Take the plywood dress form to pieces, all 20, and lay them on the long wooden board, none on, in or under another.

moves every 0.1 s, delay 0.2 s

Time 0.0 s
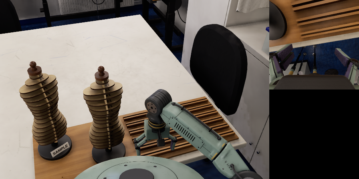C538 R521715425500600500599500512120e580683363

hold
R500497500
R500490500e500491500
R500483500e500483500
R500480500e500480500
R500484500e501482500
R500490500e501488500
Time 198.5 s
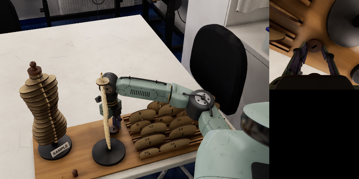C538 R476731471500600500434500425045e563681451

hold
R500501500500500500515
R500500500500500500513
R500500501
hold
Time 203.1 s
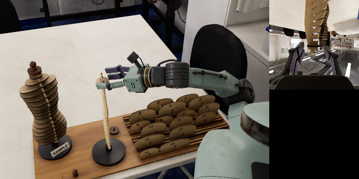C538 R477639436413533538460500408062e596667451

R500500500
hold
hold
R500500500500500500478
hold
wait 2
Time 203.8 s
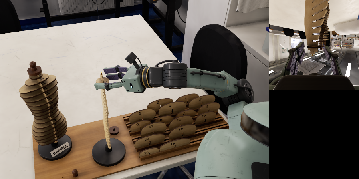C538 R477639436413533538460500408056e596667451

hold
hold
R501500496
R504500488500500500494
R506500482
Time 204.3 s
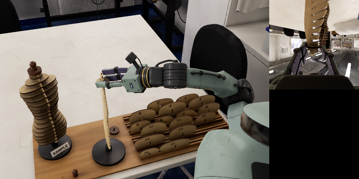C538 R477639436413533538460500408044e596667451

R507500480
R509500484
R513500490
R520500502
R527501517
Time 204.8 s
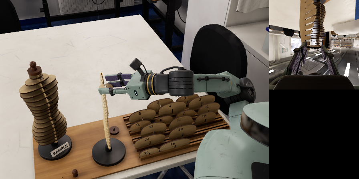C538 R482639427413532538460500408043e598665450

R531500527
R532500530
R532500530
R532500529
R532500529
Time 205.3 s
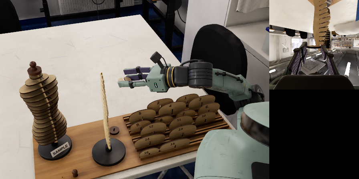C538 R498639440413532538460500408043e612677452

R533500530
R532500529
R528500525
R520500518
R508500508
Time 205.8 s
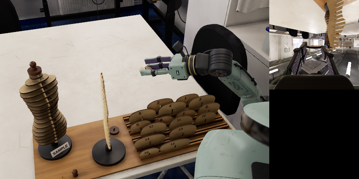C538 R516639456413532538460500408043e623689452

R501500502
hold
hold
R499501500
R494504502500499499500e499499500
R484511505499499497500e495496501
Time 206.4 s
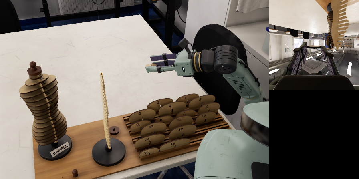C538 R518639458413533538460500408043e624690452

R473519507498499495500e488494503
R464528509497499492500e483494505
R457537511496499490500e477493506
R452545511495501489500e472491506
R450552511495502488500e470487504
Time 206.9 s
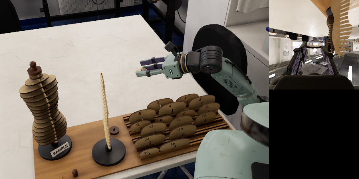C538 R505649461416543535462500408043e617687454

R450558511494504486500e467485503
R453563511493506485500e463482501
R457565511493508484500e461482499
R463566511492509484500e459484497
R469564512492510485500e459487496
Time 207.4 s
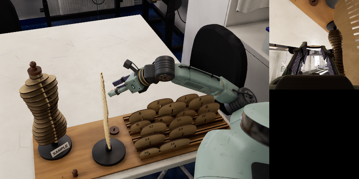C538 R476684469436569533454500411043e597679455

R476560514492510486500e460491495
R483554515492510487500e462495494
R488544516492509489500e467497494
R493533514493508492500e474499495
R496522511495506494500e482498495
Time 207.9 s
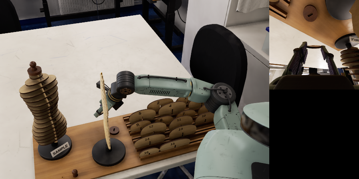C538 R463715477462588529439500421043e576675453

R498514508497504496500
R499506504499502498500
R500503501
hold
hold
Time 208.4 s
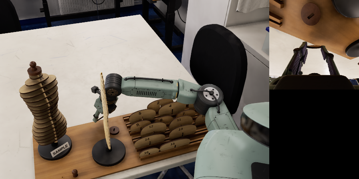C538 R462722480470591527434500425043e570675451

R500506500
R500512500
R500513500
R501510500
R501507499498500498500
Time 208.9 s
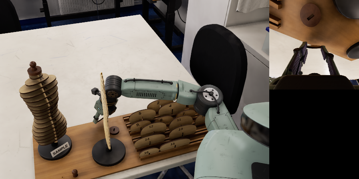C538 R462726480470591527434500425043e570677452

R501504499496500496500
R501503499496500495500
R501503499496500495500
R501504499496500495500e490499496
R500503499496500496500
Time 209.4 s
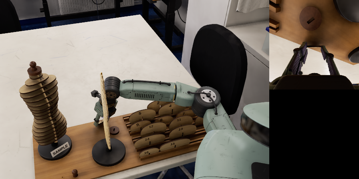C538 R463728480475594522434500425043e567679452

R500502499497500496500
R500503499497500497500
R500502500498500498500
R500501500
R500501500
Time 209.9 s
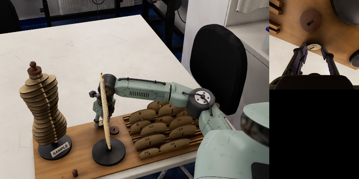C538 R463730480481597516434500425043e562679450

hold
R500501500500500500517
hold
hold
R500500501
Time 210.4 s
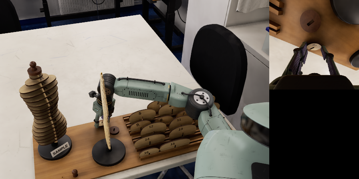C538 R463730479482597516434500425045e562679450

hold
hold
R500498500
R500488500
R500476501
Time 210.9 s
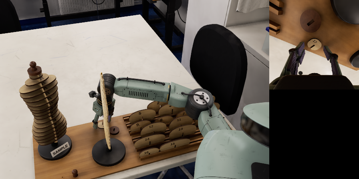C538 R463730480482597516434500425060e562679450

R502465504500501500500e498484493
R505460510500502500500e497482492
R510460520500504501500e497485494
R513464527499506501500e496488494
R512472526499505501500e495491494
